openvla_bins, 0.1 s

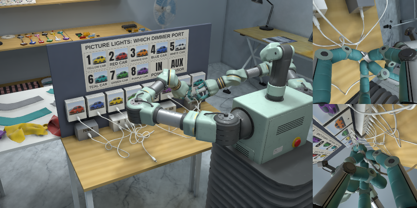R 186 -45 1665, -91 38 16, 22 78 -58, 21, tips 0 28 102, 10 5 149, -14 7 150. L 169 -35 1672, 47 39 79, 48 -86 13, 13, tips 0 16 132, 12 -7 133, -11 -7 132. Base. Camera 924, 0 -88 -47

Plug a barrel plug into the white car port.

128 128 128 128 128 128 10 128 128 128 127 129 128 128 128 128 128 128 128 128 128 128 0 128 128 128 128 128 128 128 128 128 128 128 128
